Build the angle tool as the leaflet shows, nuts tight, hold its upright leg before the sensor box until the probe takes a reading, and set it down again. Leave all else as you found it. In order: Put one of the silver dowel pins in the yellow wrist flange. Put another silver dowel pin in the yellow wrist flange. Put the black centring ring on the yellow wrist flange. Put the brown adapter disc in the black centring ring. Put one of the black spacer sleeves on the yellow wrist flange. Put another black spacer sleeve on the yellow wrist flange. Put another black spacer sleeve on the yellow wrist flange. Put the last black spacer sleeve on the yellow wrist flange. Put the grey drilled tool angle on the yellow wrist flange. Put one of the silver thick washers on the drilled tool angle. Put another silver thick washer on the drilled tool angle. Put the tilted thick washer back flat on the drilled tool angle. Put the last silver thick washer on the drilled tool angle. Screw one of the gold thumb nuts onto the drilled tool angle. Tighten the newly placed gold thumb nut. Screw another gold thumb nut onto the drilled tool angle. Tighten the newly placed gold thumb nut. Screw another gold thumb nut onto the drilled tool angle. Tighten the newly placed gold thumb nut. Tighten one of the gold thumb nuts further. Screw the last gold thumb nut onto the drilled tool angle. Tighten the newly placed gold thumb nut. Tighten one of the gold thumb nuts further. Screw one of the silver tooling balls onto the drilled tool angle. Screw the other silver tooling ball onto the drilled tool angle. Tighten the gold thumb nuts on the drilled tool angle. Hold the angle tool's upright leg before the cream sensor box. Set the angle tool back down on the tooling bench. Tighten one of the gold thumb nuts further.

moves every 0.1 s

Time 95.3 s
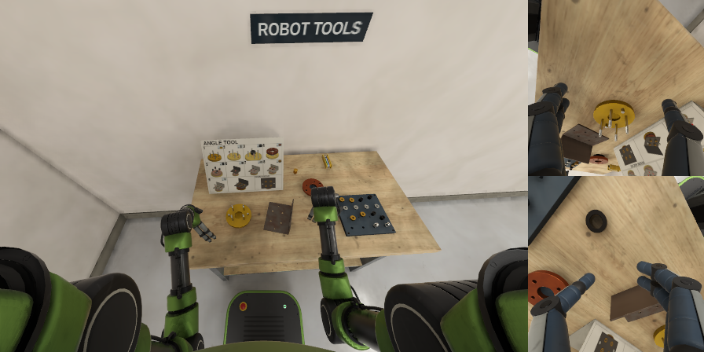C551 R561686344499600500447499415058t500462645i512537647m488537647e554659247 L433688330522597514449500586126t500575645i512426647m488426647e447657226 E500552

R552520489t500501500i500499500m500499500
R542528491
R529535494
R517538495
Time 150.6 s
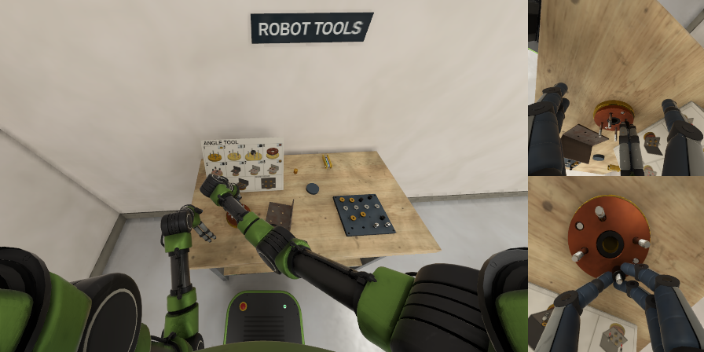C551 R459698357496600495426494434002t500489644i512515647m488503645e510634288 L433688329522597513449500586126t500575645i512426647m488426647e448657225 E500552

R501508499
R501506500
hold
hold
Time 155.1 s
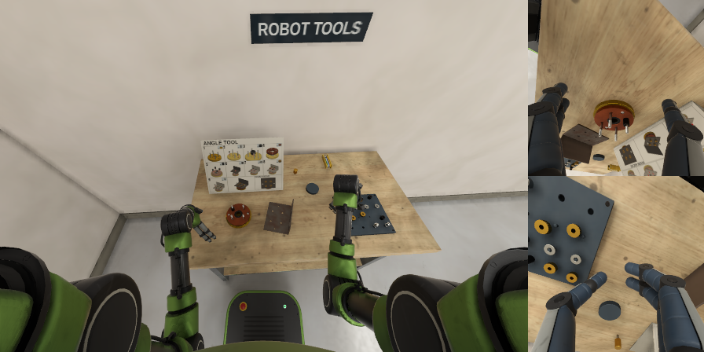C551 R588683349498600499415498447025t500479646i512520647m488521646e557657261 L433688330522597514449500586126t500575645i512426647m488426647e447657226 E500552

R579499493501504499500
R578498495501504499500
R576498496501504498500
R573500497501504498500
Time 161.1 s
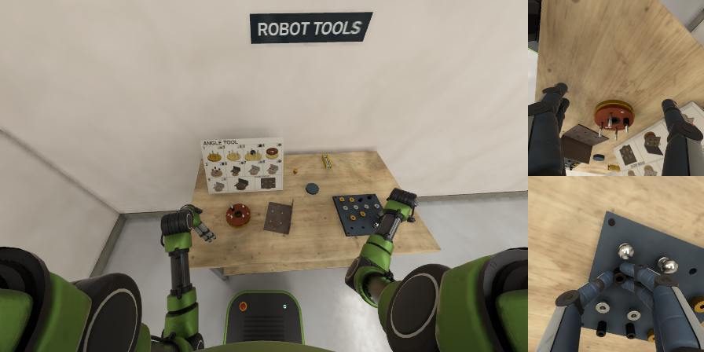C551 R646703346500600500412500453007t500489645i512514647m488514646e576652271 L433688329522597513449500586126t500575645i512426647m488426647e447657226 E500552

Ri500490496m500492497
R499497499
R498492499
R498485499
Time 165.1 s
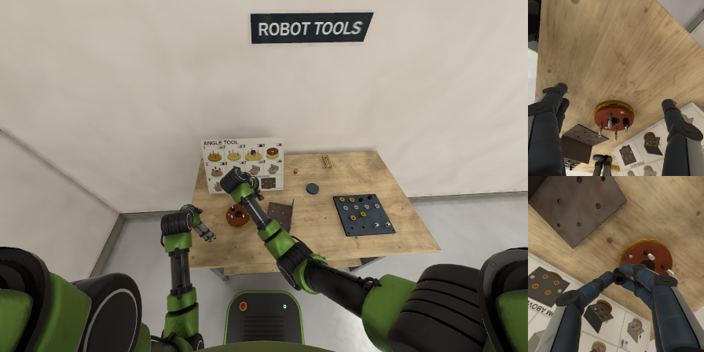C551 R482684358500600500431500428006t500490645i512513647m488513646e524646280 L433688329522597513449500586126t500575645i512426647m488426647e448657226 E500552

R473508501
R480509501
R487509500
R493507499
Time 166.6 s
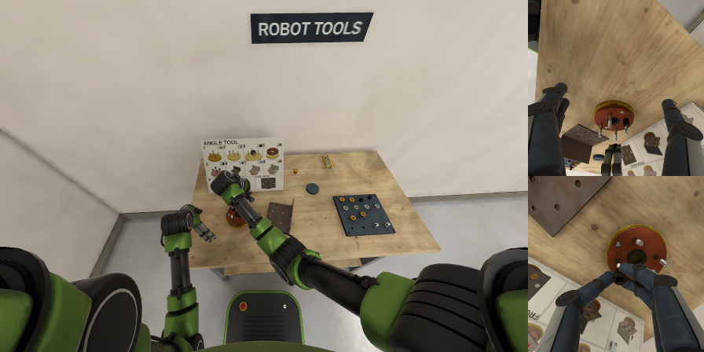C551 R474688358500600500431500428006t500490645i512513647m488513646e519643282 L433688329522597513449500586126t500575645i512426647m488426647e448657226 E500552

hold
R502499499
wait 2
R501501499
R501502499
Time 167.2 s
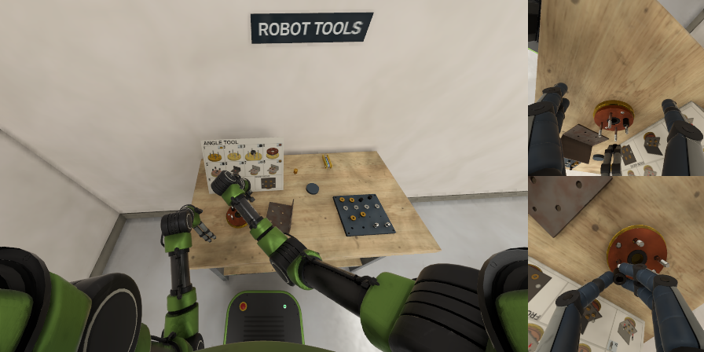C551 R474688358500600500431500428006t500490645i512513647m488513646e519643282 L433688329522597513449500586126t500575645i512426647m488426647e448657226 E500552

R500503498
R500503498
R500503498
R500504498
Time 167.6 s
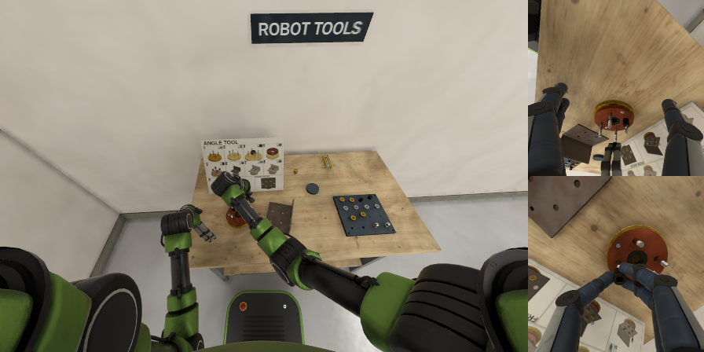C551 R474689358500600500431500428006t500490645i512513647m488513646e519643282 L433688329522597513449500586126t500575645i512426647m488426647e448657226 E500552

R500504499
R501504499
R501503500
R501503500
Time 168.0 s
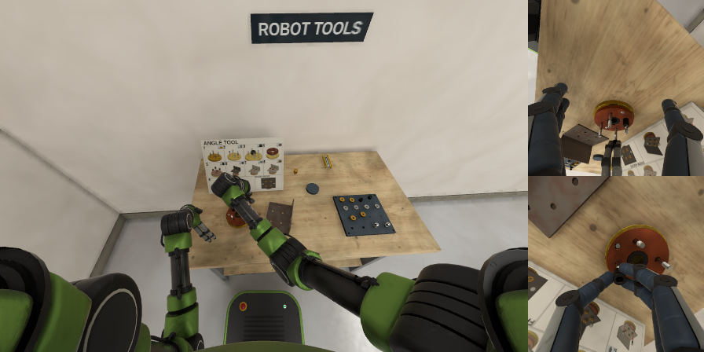C551 R474691358500600500431500428006t500490645i512513647m488513646e519643282 L433688329522597513449500586126t500575645i512426647m488426647e448657226 E500552

R501504500t500512495
R501505499
R501505499
R500506499
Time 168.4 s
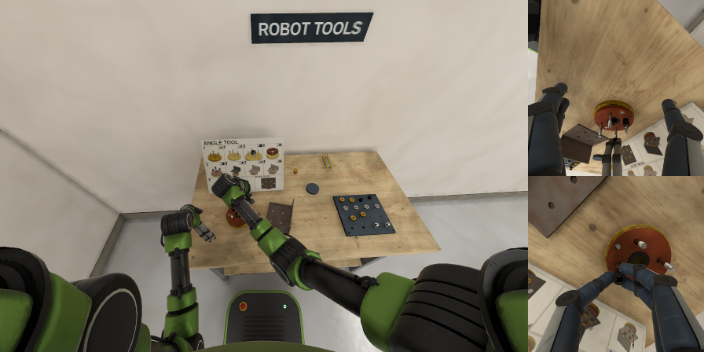C551 R474692358500600500431500428006t500490645i512513647m488513646e520643282 L433688329522597513449500586126t500575645i512426647m488426647e448657226 E500552

hold
hold
R501500499
hold
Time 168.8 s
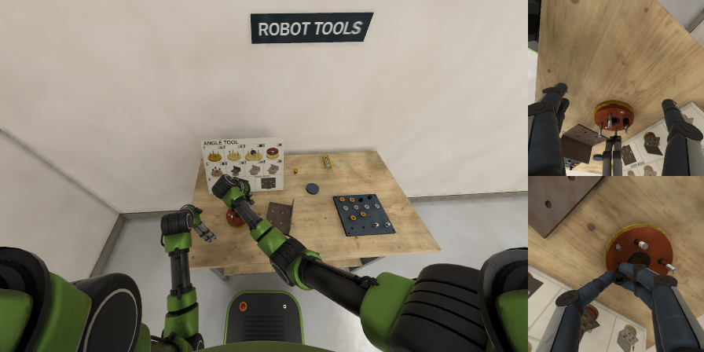C551 R473694358500600500431500428006t500490645i512513647m488513646e519643282 L433688329522597513449500586126t500575645i512426647m488426647e448657226 E500552

hold
R501500499
R501501499m500487494
R501503499
R501505499
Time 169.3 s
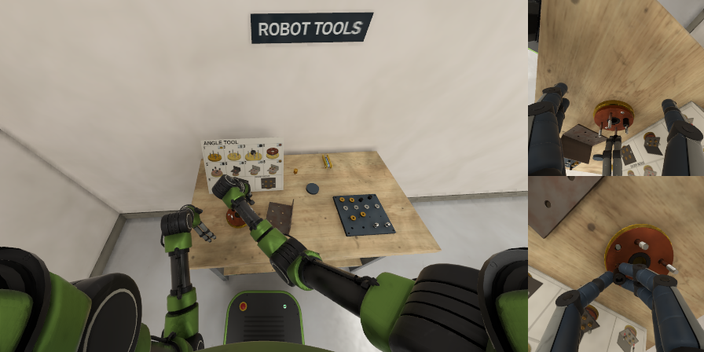C551 R473694358500600500431500428006t500489645i512512647m488513646e520643281 L433688329522597513449500586126t500575645i512426647m488426647e448657226 E500552

R500508499t500508497i500491496m500491496
R500509499
R500510499
R500509499i500492497m500492497
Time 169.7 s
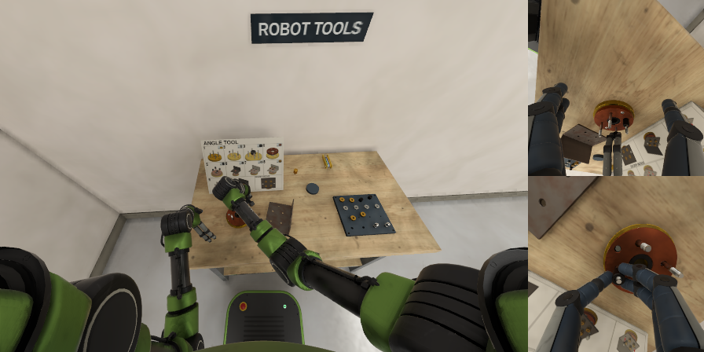C551 R473697358500600500431500428007t500488646i512512646m488512645e519643282 L433688329522597513449500586126t500575645i512426647m488426647e448657226 E500552

R501508499
R501508499
R501506500
R501505500
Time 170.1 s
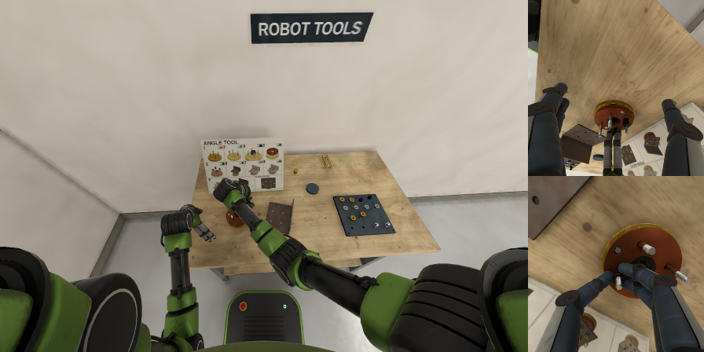C551 R473700358500600500431500428007t500488646i512512646m488512646e519643281 L433688329522597513449500586126t500575645i512426647m488426647e448657226 E500552

hold
hold
Rt500510496
Rt500511496
Rm500491496
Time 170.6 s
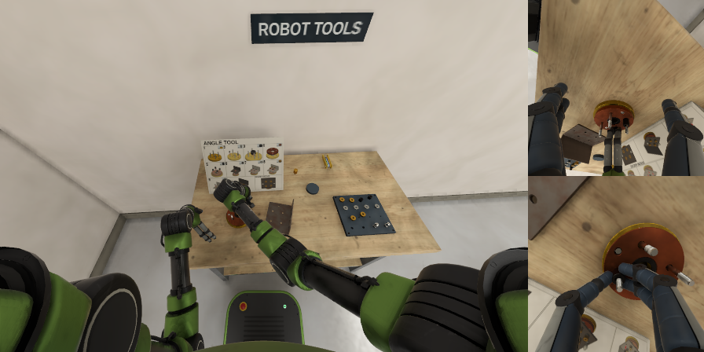C551 R473701358500600500431500428007t500489646i512512646m488513646e519643282 L433688330522597514449500586126t500575645i512426647m488426647e448657226 E500552

Ri500491496
Rt500505498i500495498m500495498
Rt500499500i500499500m500499500
R500499499t500498500i500501500m500501500
R499499499t500497500i500502500m500503500
Rt500497500i500504500m500504500
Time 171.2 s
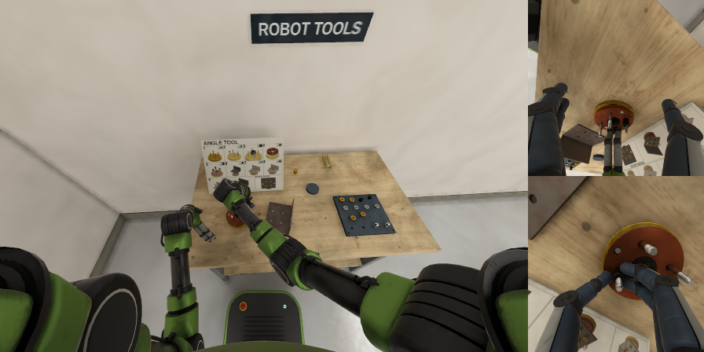C551 R473700358500600500431500428011t500486646i512514647m488514646e519643282 L433688330522597514449500586126t500575645i512426647m488426647e448657226 E500552

Rt500491499i500507499m500508500
R500499498t500493499i500507499m500505500
Ri500503500m500502500
Rt500499500
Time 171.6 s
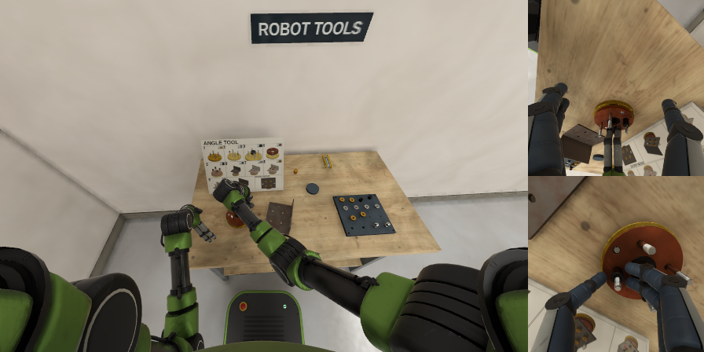C551 R473700358500600500431500428025t500479645i512521646m488520646e519643281 L433688329522597513449500586126t500575645i512426647m488426647e448657226 E500552

hold
R501498499
R501493499m500500501
R501486499
R502475499
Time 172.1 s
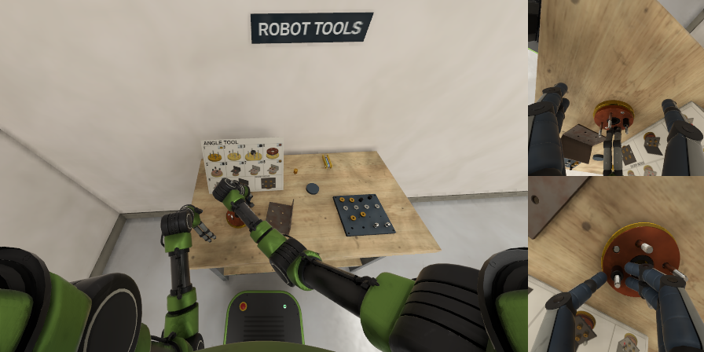C551 R473698358500600500431500428025t500479646i512520646m488520647e519643281 L433688329522597513449500586126t500575645i512426647m488426647e448657226 E500552

R504466499
R512462500
R522464501
R538471503
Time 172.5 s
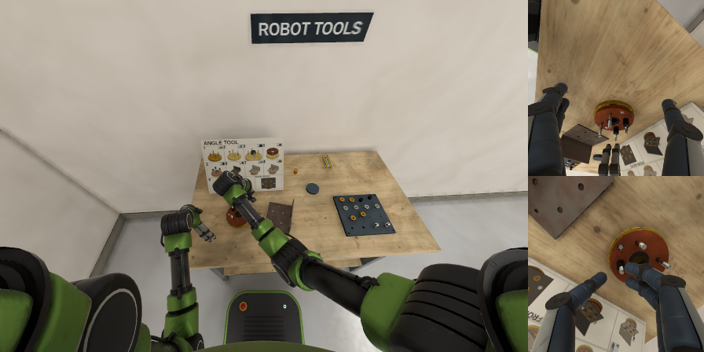C551 R477687358500600500431500428024t500479646i512520646m488520647e521644281 L433688329522597513449500586126t500575645i512426647m488426647e448657226 E500552

R552479504
R564487504
R570493505
R573497505500501499500
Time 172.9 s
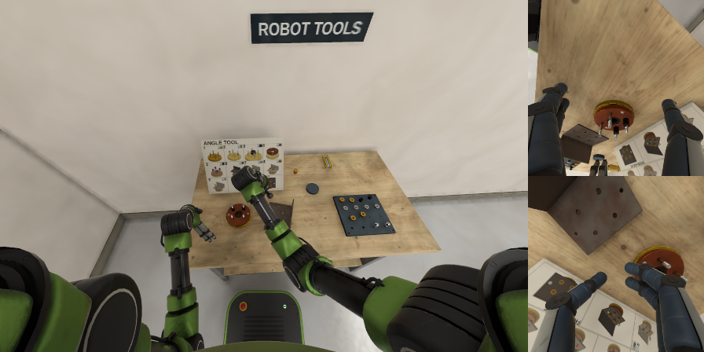C551 R496683360499600500431500428024t500479646i512520646m488520647e529648279 L433688329522597513449500586126t500575645i512426647m488426647e448657226 E500552

R573500505
R574501504500502499500
R573501504500503500500
R574501505500503500500
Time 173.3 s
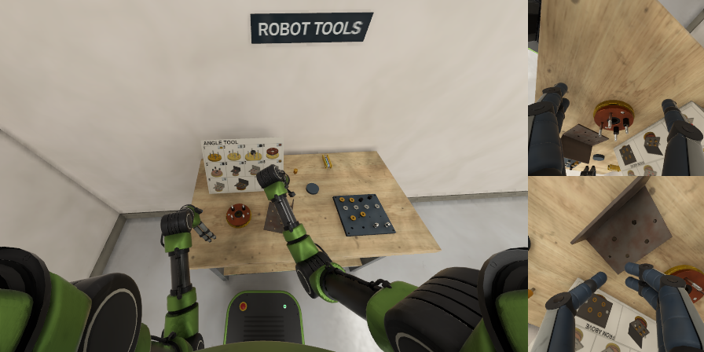C551 R519683362499600500429499430024t500479646i512520646m488520647e539652275 L433688329522597514449500586126t500575645i512426647m488426647e448657226 E500552

R574500506500503500500
R574499508500503499500
R573498508
R574498507500503499500
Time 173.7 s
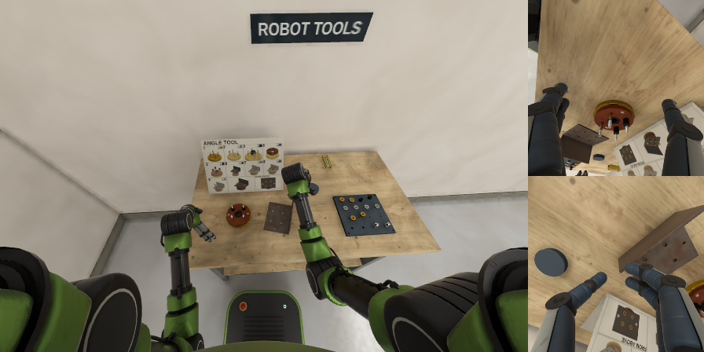C551 R542683365500600499427499432024t500479646i512520646m488520647e547654273 L433688329522597514449500586126t500575645i512426647m488426647e448657226 E500552

R575498505
R575499505501503500500
R573499505501503500500
R571499505
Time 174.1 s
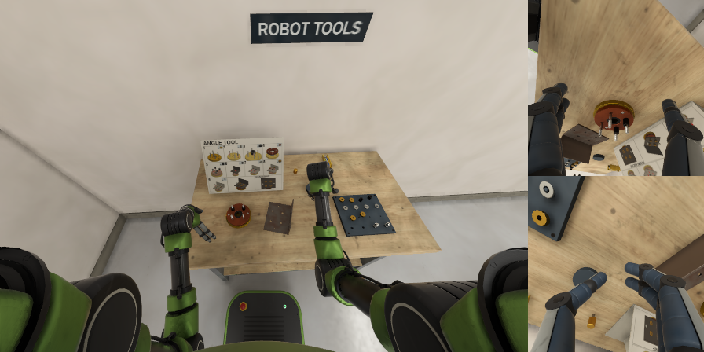C551 R565683367499600500425499434024t500479646i512520646m488520647e553654273 L433688329522597514449500586126t500575645i512426647m488426647e447657226 E500552

R570498504500503499500
R571497504500503499500
R572496505500503499500
R573497504500503499500
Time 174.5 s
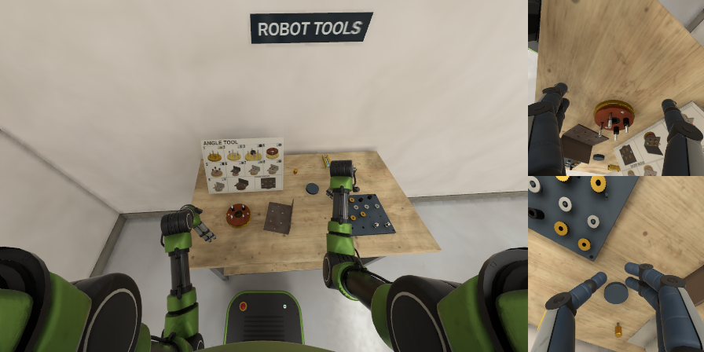C551 R587682369499600499423499436024t500479646i512520646m488520647e559653276 L433688329522597514449500586126t500575645i512426647m488426647e447657226 E500552

R572498504501503499500
R570501504
R566506505501502500500
R560514504
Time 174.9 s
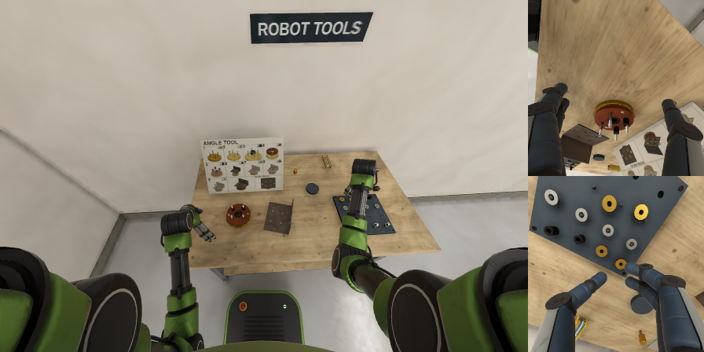C551 R609683371499600500421499438024t500479646i512520646m488520647e566650281 L433688329522597514449500586126t500575645i512426647m488426647e447657226 E500552

R554521503
R546525502
R539525502
R529523502
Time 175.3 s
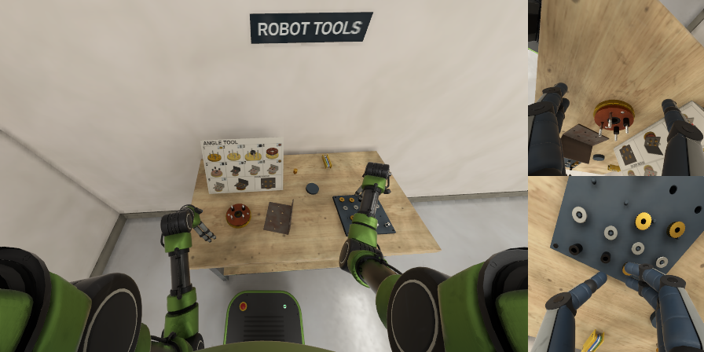C551 R624691372499600500421499439024t500479646i512520646m488520647e573647284 L433688329522597514449500586126t500575645i512426647m488426647e447657226 E500552

R520521501
R512518500
R507514500
R503509500500500499500
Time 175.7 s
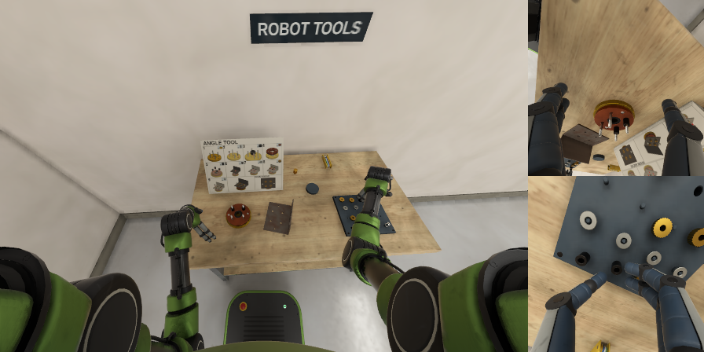C551 R628697372499600500421499438024t500479646i512520646m488520647e575646285 L433688329522597514449500586126t500575645i512426647m488426647e447657226 E500552

hold
hold
hold
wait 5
R498498499
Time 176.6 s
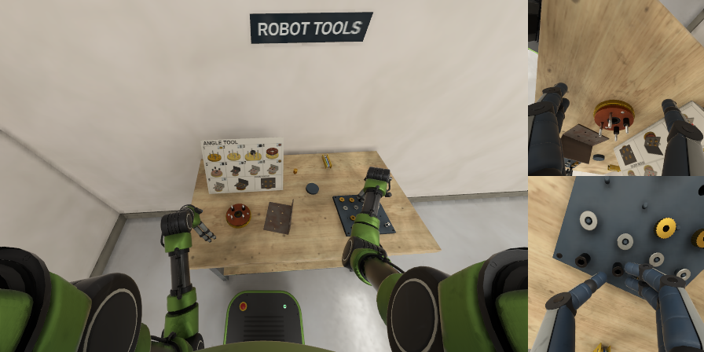C551 R628698373500600500421500439024t500479646i512520646m488520647e575646285 L433688329522597513449500586126t500575645i512426647m488426647e447657226 E500552

hold
hold
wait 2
R499501499
R499502499
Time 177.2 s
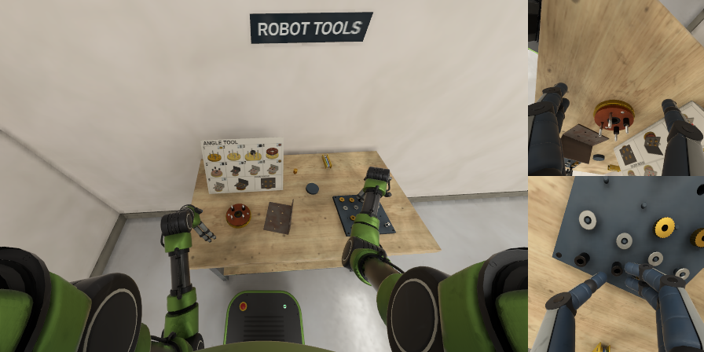C551 R628698373500600500421500439024t500479646i512520646m488520647e575646285 L433688329522597514449500586126t500575645i512426647m488426647e447657226 E500552

R499506499
R500509500
R500511499
R499511499
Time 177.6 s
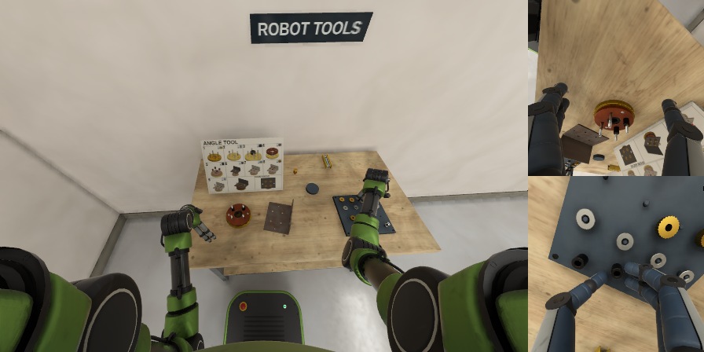C551 R628700373500600499421500438024t500479646i512520646m488520647e575646285 L433688329522597514449500586126t500575645i512426647m488426647e447657226 E500552

R499508499
R498505499
hold
R499500499
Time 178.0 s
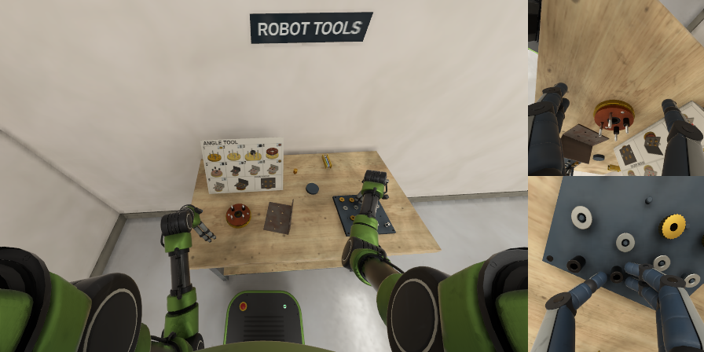C551 R628703373500600500421500439024t500479646i512520646m488520647e575646285 L433688329522597513449500586126t500575645i512426647m488426647e447657226 E500552

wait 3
R501499499
hold
R501499499
hold
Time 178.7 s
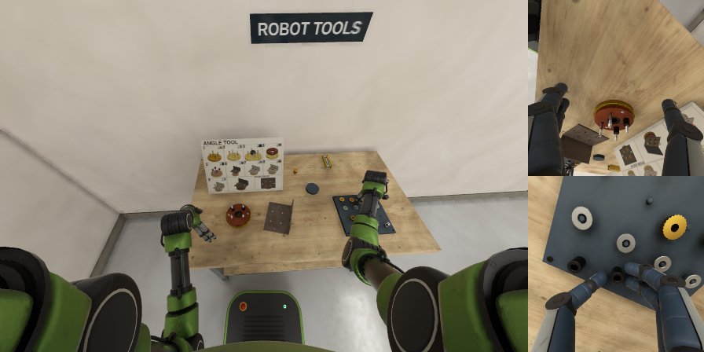C551 R628703373500600500421500439024t500479646i512520646m488520647e575646285 L433688329522597513449500586126t500575645i512426647m488426647e447657226 E500552

hold
Rt500504500i500496500m500495500
Rt500505500m500494500
Rt500505500i500495500m500494500
Rt500505500i500495500m500494500
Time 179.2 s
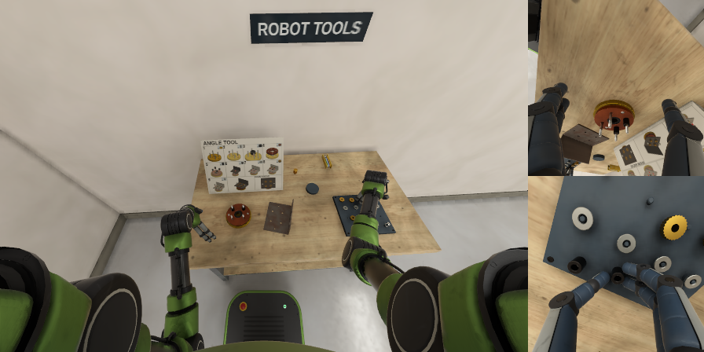C551 R628703373500600500421500439016t500483646i512517646m488515647e575646285 L433688329522597513449500586126t500575645i512426647m488426647e447657226 E500552

Rt500505500i500495500m500494500
Rt500505500i500495500m500494500
Rt500503499i500498499m500497499
Rt500508496i500494497m500494496
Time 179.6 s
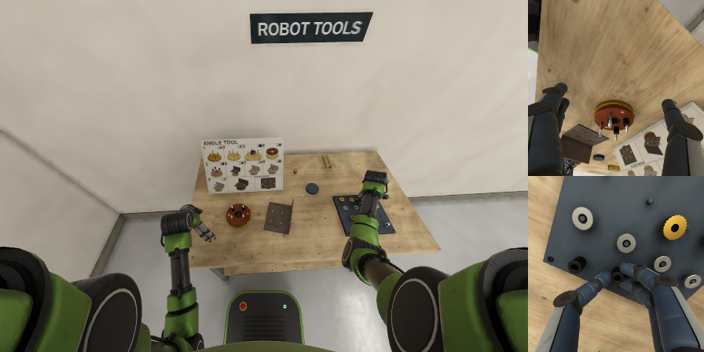C551 R628703373500600500421500439009t500486646i512514647m488511648e575646285 L433688329522597514449500586126t500575645i512426647m488426647e447657226 E500552

Rt500513494i500490496m500490495
Rt500514493i500489496m500489495
Ri500488496
Ri500488495
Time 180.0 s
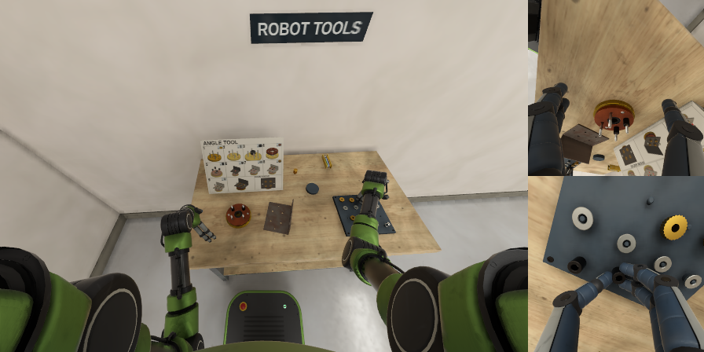C551 R628703373500600500421500439006t500488644i512514647m488510646e575646285 L433688329522597513449500586126t500575645i512426647m488426647e447657226 E500552

Rt500512495m500489496
R500496499
R500492500
R499483499
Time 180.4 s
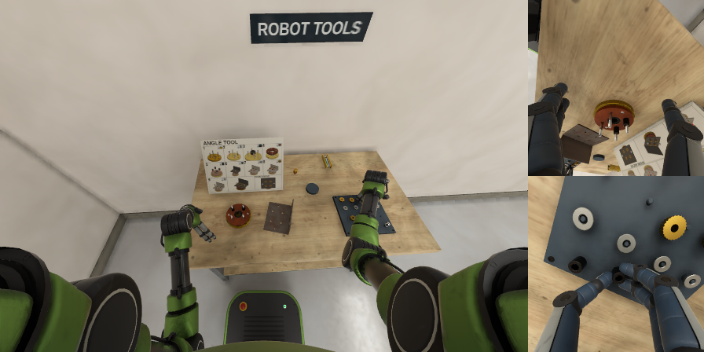C551 R628702373500600500421500438006t500488644i512513646m488510646e575646285 L433688329522597513449500586126t500575645i512426647m488426647e447657226 E500552

R498474499
R492466497
R482463495
R470462493
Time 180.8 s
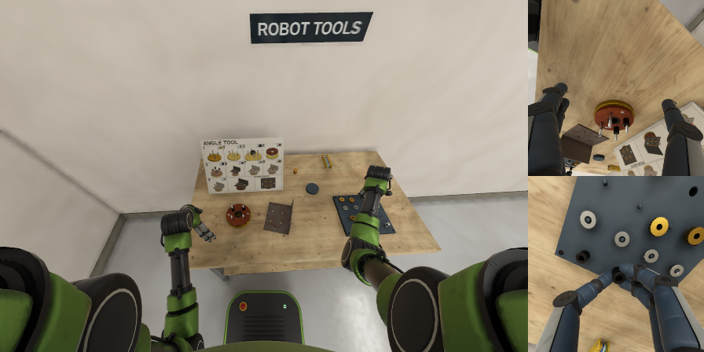C551 R627695372500600500421500439006t500488644i512513646m488509646e574647284 L433688329522597513449500586126t500575645i512426647m488426647e447657226 E500552

R460463491
R451469490500499500500
R443480488500498500500
R436490487500497500500
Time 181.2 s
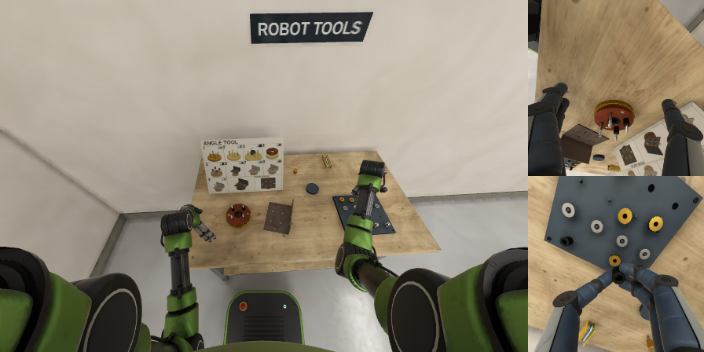C551 R613683370500600500422501438006t500488644i512513646m488509646e568650280 L433688329522597513449500586126t500575645i512426647m488426647e447657226 E500552

R431495486500496501500
R427496486500496501500
R425495485499496501500
R424496486499496500500
